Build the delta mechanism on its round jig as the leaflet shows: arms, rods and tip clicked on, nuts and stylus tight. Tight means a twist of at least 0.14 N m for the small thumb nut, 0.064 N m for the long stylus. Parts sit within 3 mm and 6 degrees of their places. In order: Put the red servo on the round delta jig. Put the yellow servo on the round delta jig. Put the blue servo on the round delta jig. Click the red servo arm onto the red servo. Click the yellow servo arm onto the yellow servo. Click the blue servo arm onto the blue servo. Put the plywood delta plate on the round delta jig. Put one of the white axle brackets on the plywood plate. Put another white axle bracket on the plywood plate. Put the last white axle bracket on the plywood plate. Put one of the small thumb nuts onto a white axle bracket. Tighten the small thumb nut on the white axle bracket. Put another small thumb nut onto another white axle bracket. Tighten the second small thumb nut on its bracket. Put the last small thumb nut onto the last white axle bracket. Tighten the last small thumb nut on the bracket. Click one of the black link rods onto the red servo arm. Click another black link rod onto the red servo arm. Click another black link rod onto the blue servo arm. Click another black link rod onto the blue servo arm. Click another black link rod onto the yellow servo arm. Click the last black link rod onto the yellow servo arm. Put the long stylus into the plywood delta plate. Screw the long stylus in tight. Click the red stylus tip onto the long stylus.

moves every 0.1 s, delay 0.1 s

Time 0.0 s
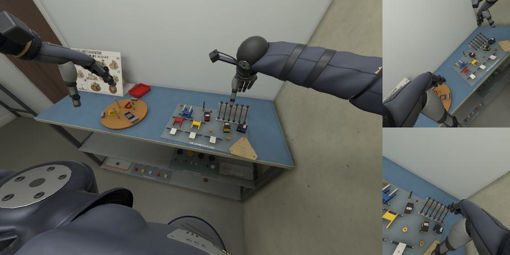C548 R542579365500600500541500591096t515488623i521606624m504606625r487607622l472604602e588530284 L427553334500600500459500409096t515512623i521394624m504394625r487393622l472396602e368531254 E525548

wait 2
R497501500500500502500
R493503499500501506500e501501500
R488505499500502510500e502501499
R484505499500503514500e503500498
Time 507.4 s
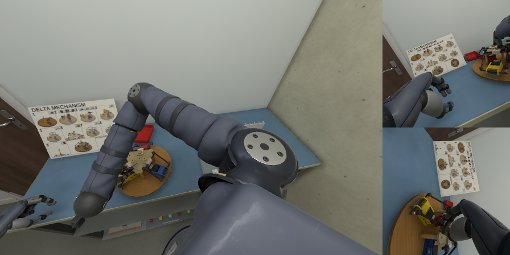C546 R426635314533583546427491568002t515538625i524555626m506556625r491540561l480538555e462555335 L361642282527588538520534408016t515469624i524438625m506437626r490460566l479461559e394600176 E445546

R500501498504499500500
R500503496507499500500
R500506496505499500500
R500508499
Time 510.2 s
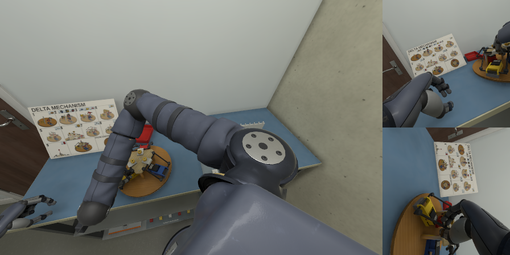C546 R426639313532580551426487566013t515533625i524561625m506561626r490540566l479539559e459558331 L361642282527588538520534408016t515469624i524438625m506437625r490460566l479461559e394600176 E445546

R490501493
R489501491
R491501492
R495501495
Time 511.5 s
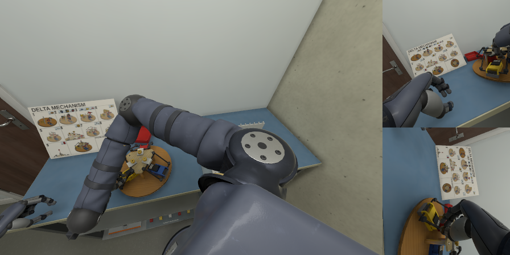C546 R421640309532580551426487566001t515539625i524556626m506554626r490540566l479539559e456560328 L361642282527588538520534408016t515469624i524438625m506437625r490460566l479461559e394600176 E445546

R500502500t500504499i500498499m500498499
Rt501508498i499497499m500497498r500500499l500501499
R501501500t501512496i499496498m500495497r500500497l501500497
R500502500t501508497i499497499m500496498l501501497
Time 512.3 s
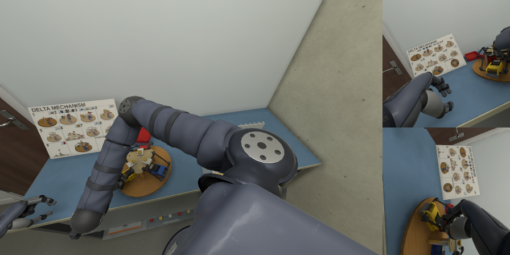C546 R421642310531580551426486566000t515543624i524552625m506551625r490540562l479540556e456561327 L361642282527588538520534408016t515469624i524438625m506437626r490460566l479461559e394600176 E445546

R501509501
R502511502t502507498i499497499m499496498
R502513503
R502513504t503507497r500501499l500500499
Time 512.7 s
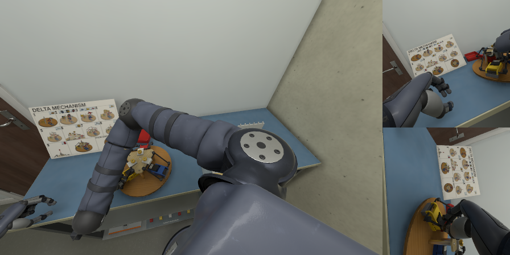C545 R421644310531580552426486566000t513544624i524551625m506552626r490541560l479541555e455563327 L360642282527588538520534408016t515469624i524438625m506437625r490460566l479461559e394600177 E445546

R503513505t504508497m500494497r500501498
R503513506i499498499l500501498
R503512506499500499500r500501498
Rt504506499m500494498
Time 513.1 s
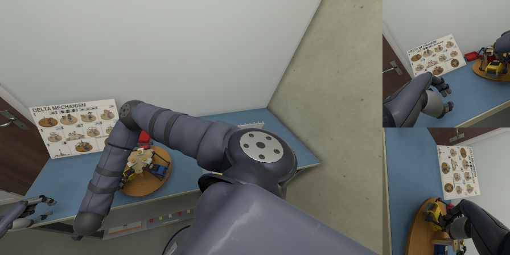C545 R421645310531579552426485566000t511545623i523550624m506554626r490542558l478541553e455564327 L360642282527588539520534408016t515469624i524438625m506437626r490460566l479461559e393600177 E445546

Ri500499500l501500500
R502510506r500499501
R502503506
R501495505l500499501
R500488504
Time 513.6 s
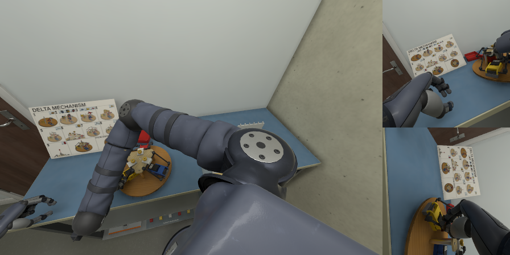C545 R421644309531579552426486566000t513545624i524551625m506554626r490542559l479541553e455563327 L361642282527588538520534408016t515469624i524438625m506437625r490460566l479461559e394600176 E445546

R500483502t502506498e500486502
R500487499
Rt502507497i499498499m500494497
Rt502509497i499497499r500501499l500501499
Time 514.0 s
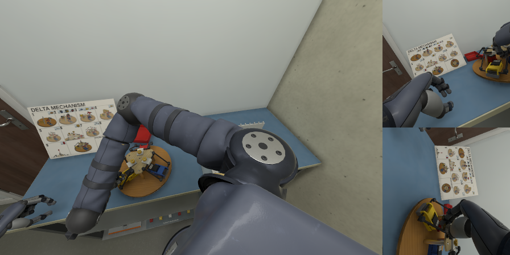C546 R421638309531580552426486566000t514545624i524551625m506553626r490542559l478541554e456558327 L361642282527588538519534408016t515469624i524438625m506437625r490460566l479461559e394600176 E445546

Rr500501498l500501498
hold
Rt502508497m499494497r500501498
Rt501502499i500500499m499497498r500500499
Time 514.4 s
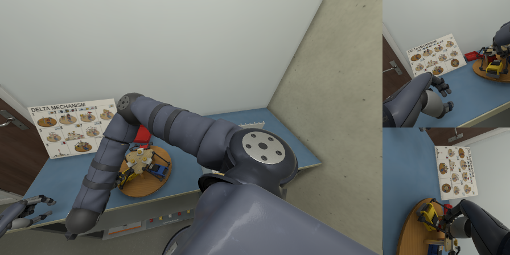C546 R421639309531580552426487566000t514545624i524551625m507553626r490542557l478541552e456558327 L361642282527588538520534408016t515469624i524438625m506437625r490460566l479461559e394600175 E445546

R500500500m499497499r500499502l501499502
Rr500499503
Ri500500501r500499502
Rt501496501i501507503m499495496r500500501
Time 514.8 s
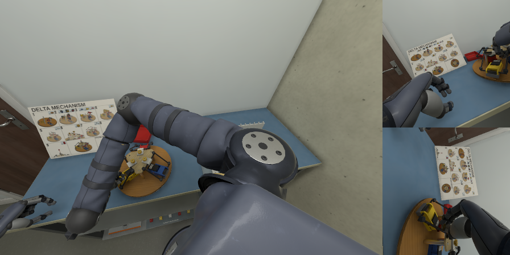C546 R421639309531580552426486566000t514544624i524552624m506553626r490542559l479541553e456558327 L361642282527588538520534408016t515469624i524438625m506437626r490460566l479461559e394600176 E445546

Rt501479503i500523504m498488483r500500502l500500501
Rt499464503i496541502m498487465l500500502
Rt498459500i493542498m500495457r499500504l500500503
Rt501463497i494528496m501502468r499501503l500500503
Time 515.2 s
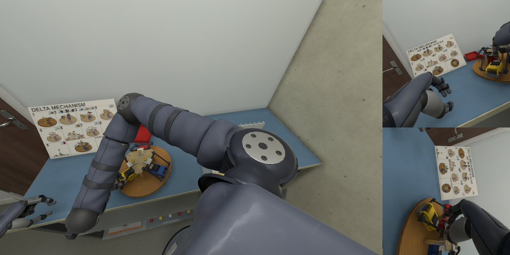C546 R421639309531580552426486566027t515519628i523583629m504539600r490542561l479540555e456558327 L361642282527588538520534408016t515469624i524438625m506437625r490460566l479461559e394600176 E445546

Rt501475496i497515496m502505484r500500502
Ri496508497m501502494r500500502l500500502
hold
hold
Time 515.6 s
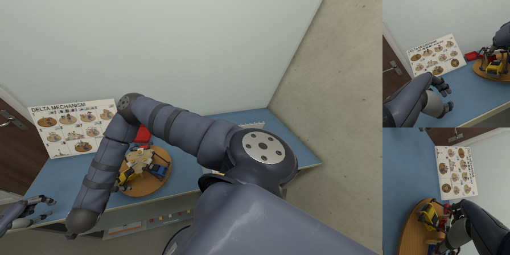C546 R421639309531580552426486566070t515489623i517604625m506543575r490542564l478540558e456558327 L361642282527588538520534408016t515469624i524438625m506437625r490460566l479461559e394600176 E445546

R502488501498499500500t500503501i499496501r500498502l501499501
R506477504496498499500t500512501i500488501l501499501
R519473514492498498500t500516501i500488501r500499501
R534476524489497497500i500491499
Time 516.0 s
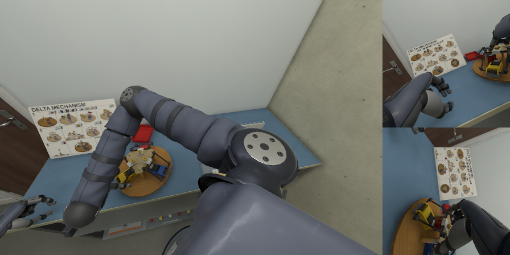C546 R423632311531582549425490565059t515495625i515595626m506543575r490540566l479539559e458555331 L361642282527588538520534408016t515469624i524438625m506437625r490460566l479461559e394600176 E445546

R544483531488495497500t500510499i500491499e552475548
R548492532488495497500t500513500i500489500e560480546
R548498532488495496500t500514500i500487500e566487540
R547501531489495497500t500513500i500488500
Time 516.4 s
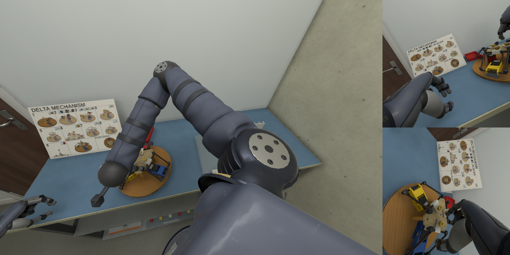C546 R442627323532588536420505560037t515511624i515583625m506543575r490540566l479539559e479545350 L361642282527588538520534408016t515469624i524438625m506437625r490460566l479461559e394600175 E445546

R547502531490495497500t500510500i500488500e584504531
R548503531490495498500t500508500i500490500e596516523
R548503532490494499500t500507500i500495500e604521510
R549503532491494499500t500502500i500496500e607521496
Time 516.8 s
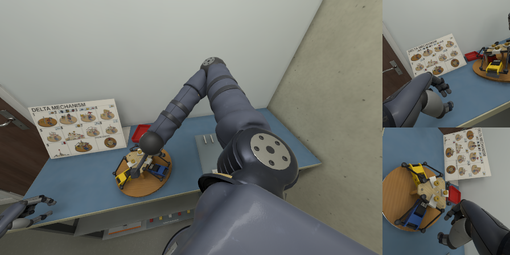C546 R462628336533591524416516551018t515523624i515569625m506543575r490540566l479539559e516546363 L361642282527588538520534408016t515469624i524438625m506437625r490460566l479461559e394600176 E445546

R549502532492494500500t500503500
R548502531493494501500t500504499i500493499m500500499r500500499
R548502531493494501500t500502500i500499500r501500500
R548502532493493501500r501500500
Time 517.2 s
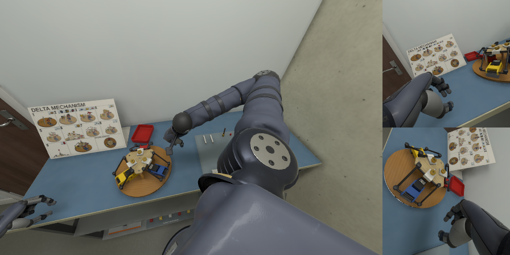C546 R483629349530594516411521541011t515528624i515564625m506543574r490540566l479539559e560554356 L361642282527588538520534408016t515469624i524438625m506437626r490460566l479461559e394600176 E445546

R549503532493493502500r500500501
R549503532493493503500m500500501r499500500e548512451
R548503532494493504500e537509456
R548502531494493504500e526507464
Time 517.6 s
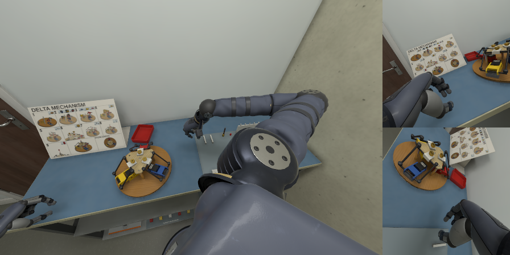C546 R503630363525596509407522529012t515527624i516566626m506543574r490540566l479539559e587560335 L361642282527588538520534408016t515469624i524438625m506437625r490460566l479461559e394600176 E445546

R549503531494492504500e518505472
R548503532494492506500e511504481
R548503532494492506500e506507488
R548503531494492507500e501512495
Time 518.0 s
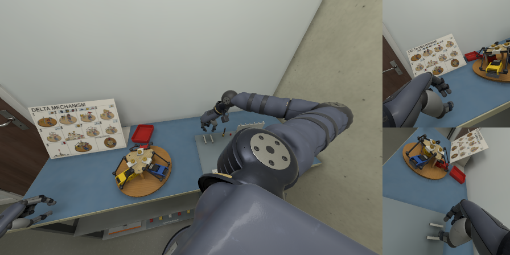C546 R524631377517599502403516517012t515527624i516566626m506543575r490540566l479539559e596563322 L361642282527588538520534408016t515469624i524438625m506437625r490460566l479461559e394600176 E445546

R548505531493492508500e496511504
R547508530493493508500e492512510
R538511525495494507500e489509516
R529513519496495506500e488507517
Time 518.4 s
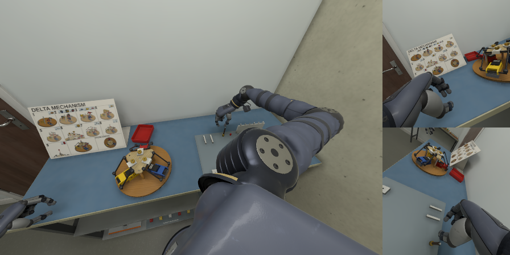C546 R544634389505600493400505506012t515527624i516566626m506543575r490540566l479539559e595568323 L361642282527588538520534408016t515469624i524438625m506437625r490460566l479461559e394600176 E445546

R518512512497497504500
R508510505499498502500
R502506501
R501502500
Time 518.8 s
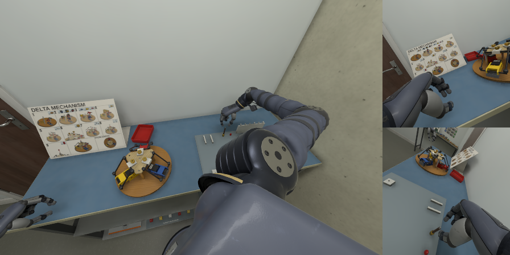C546 R550639393499599489400499501012t515527624i516566626m506543575r490540566l479539559e591570328 L361642282527588538520534408016t515469624i524438625m506437626r490460566l479461559e394600175 E445546

hold
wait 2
R500501500499500499500
R500503499
R500510499
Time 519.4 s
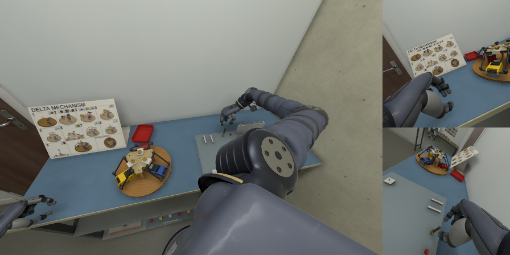C546 R550639394500599489400500501012t515527624i516566626m506543575r490540566l479539559e590570329 L361642282527588538520534408016t515469624i524438625m506437625r490460566l479461559e394600176 E445546

R500518500
R500522501
R499523500
R500522500
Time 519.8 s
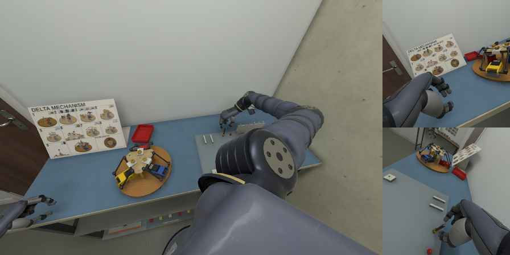C546 R550646394500599489400501501012t515527624i516566626m506543575r490540566l479539559e589572330 L361642282527588538520534408016t515469624i524438625m506437626r490460566l479461559e394600176 E445546

R500522500
R500521500
R501520500e493529494
R500516500e493534490
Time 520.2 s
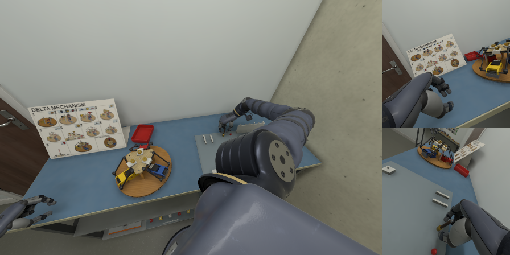C546 R550656394500599489400500501012t515527624i516566626m506543575r490540566l479539559e586575333 L361642282527588538520534408016t515469624i524438625m506437625r490460566l479461559e394600176 E445546

R499511499e495521494
Re498507498
R500501499
hold
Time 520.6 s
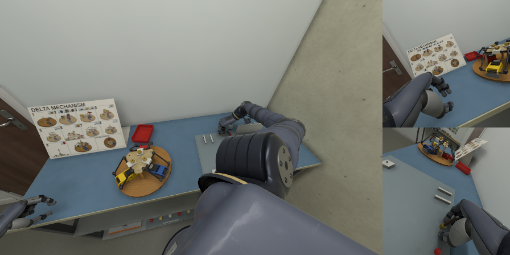C546 R550661394500599489400500501012t515527624i516566626m506543575r490540566l479539559e584585330 L361642282527588538520534408016t515469624i524438625m506437625r490460566l479461559e394600175 E445546

R500500500
Rt500503500i500496500
Rt500505500i500495500
Ri500495500
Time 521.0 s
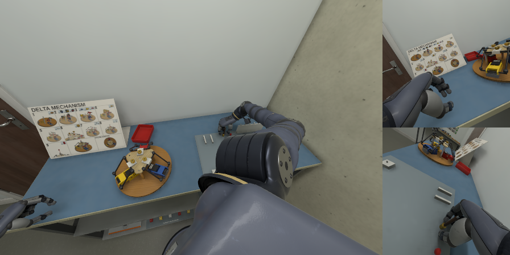C546 R550661394500599489400500501010t515529624i516564626m506543575r490540566l479539559e584585330 L361642282527588538520534408016t515469624i524438625m506437626r490460566l479461559e394600176 E445546

Rt499504500i500494500
Rt500504500i501494500
Rt500504500i501494500
Rt500502499i500497499
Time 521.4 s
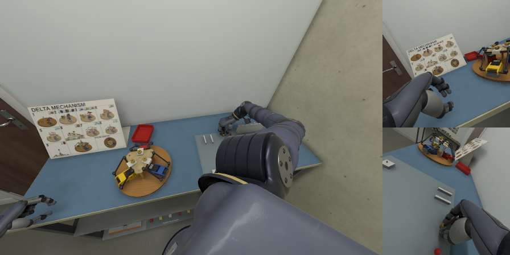C546 R550661394500599489400500501003t515533625i516559626m506543575r490540566l479539559e584585330 L361642282527588538520534408016t515469624i524438625m506437625r490460566l479461559e394600176 E445546

Rt501506498i501493497m500500498r500500499l500500499
Rt501510496i502489495m500500497r500500497l500500497
Rt501512496i502489496
Rm500500497r500500497
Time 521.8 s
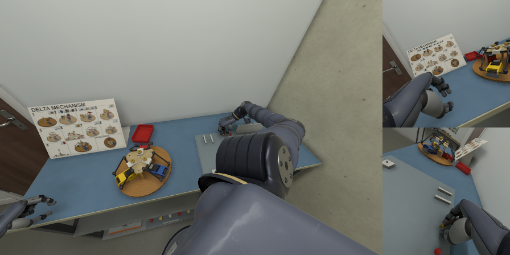C546 R550661394500599489400501501002t515533624i516557625m506543573r490540564l479539558e584585330 L361642282527588538520534408016t515469624i524438625m506437626r490460566l479461559e394600176 E445546

Rm500500497r500500497l501501498
Rm500500497l501501498
Ri502489496m500500497r500500497l501501498
Rm500500497r500501497l500500498
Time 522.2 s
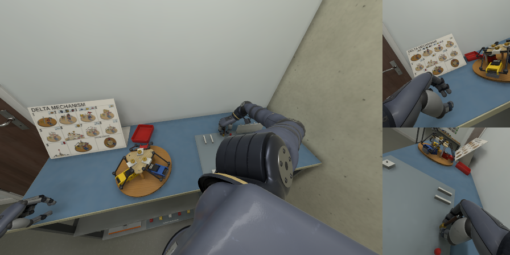C546 R550661394500599489400500501002t515534624i516558625m506544569r490540561l479540555e584585330 L361642282527588538520534408016t515469624i524438625m506437626r490460566l479461559e394600176 E445546

Rm500500497l501498499
hold
Rt502511497r500500499l501499500
Rl501499501
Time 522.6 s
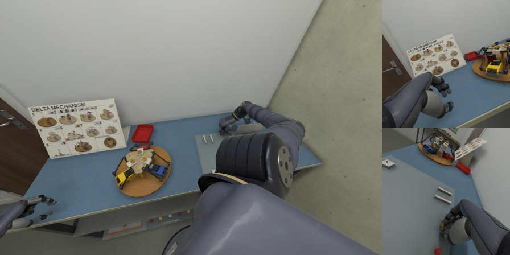C546 R550661394500599489400500501002t515534624i517558625m506544566r490541559l479539554e584585330 L361642282527588538520534408016t515469624i524438625m506437626r490460566l479461559e394600176 E445546

hold
hold
hold
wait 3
R500493500e501502497
